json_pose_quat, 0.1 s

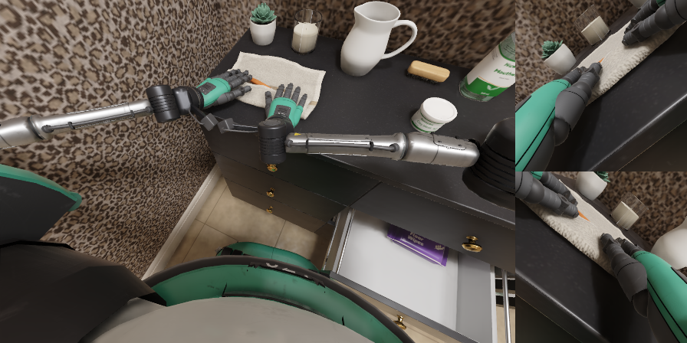R 499 64 813, 35 1 -94, 94 -3 35, 29, tips 56 104 74, 27 143 97, 4 153 102, -18 145 97, -40 122 86. L 531 210 812, 34 -16 -93, -86 35 -37, 29, tips 55 -104 74, 26 -143 98, 4 -153 103, -18 -145 97, -39 -120 88. Base. Head 14 55. Camera 131 17 1250, 43 14 -89, 24 -97 -4
{"right": {"position": [0.499, 0.064, 0.813], "rotation": [0.119, 0.707, 0.685, 0.132], "gripper": 0.029, "thumb": [0.056, 0.104, 0.074], "index": [0.027, 0.143, 0.097], "middle": [0.004, 0.153, 0.102], "ring": [-0.018, 0.145, 0.097], "little": [-0.040, 0.122, 0.086]}, "left": {"position": [0.531, 0.210, 0.812], "rotation": [0.095, -0.547, 0.815, -0.164], "gripper": 0.029, "thumb": [0.055, -0.104, 0.074], "index": [0.026, -0.143, 0.098], "middle": [0.004, -0.153, 0.103], "ring": [-0.018, -0.145, 0.097], "little": [-0.039, -0.120, 0.088]}, "base": [0.000, 0.000, 0.000], "head": [0.243, 0.961]}

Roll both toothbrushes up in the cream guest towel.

{"right": {"position": [0.500, 0.064, 0.813], "thumb": [0.055, 0.104, 0.074], "index": [0.027, 0.143, 0.098], "ring": [-0.018, 0.145, 0.098], "little": [-0.040, 0.123, 0.085]}, "left": {"position": [0.530, 0.210, 0.810], "rotation": [0.093, -0.547, 0.816, -0.161], "gripper": 0.027, "thumb": [0.055, -0.104, 0.075], "index": [0.026, -0.142, 0.099], "middle": [0.004, -0.154, 0.101], "little": [-0.040, -0.122, 0.086]}, "head": [0.242, 0.959]}
